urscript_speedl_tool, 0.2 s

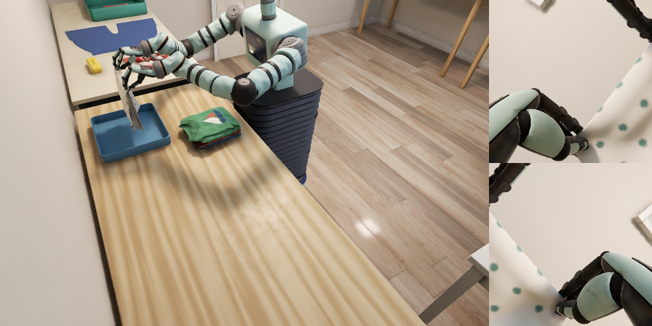R -493 576 1136, -64 70 -32, -57 -71 -41, 0, tips 10 29 105, 17 41 105, 3 43 105. L -421 578 996, -64 70 -32, 67 71 21, 1, tips 14 -29 105, 18 -42 105, 2 -41 105. Base. Camera 851, 1 69 72, 100 -1 0

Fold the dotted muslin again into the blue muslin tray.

speedl(in_tool([0.002, 0.011, 0.024, 0.00, 0.00, 0.00]), a=5) # right
rq_move(255) # right
set_thumb([0.000, 0.000, 0.000]) # right
set_index([0.000, 0.000, 0.000]) # right
set_middle([0.000, 0.000, 0.000]) # right
speedl(in_tool([-0.001, -0.014, 0.011, 0.04, 0.01, -0.01]), a=5) # left
rq_move(255) # left
set_thumb([0.000, 0.000, 0.000]) # left
set_index([0.000, 0.000, 0.000]) # left
set_middle([0.000, 0.000, 0.000]) # left
set_base([0.000, 0.000, 0.00])
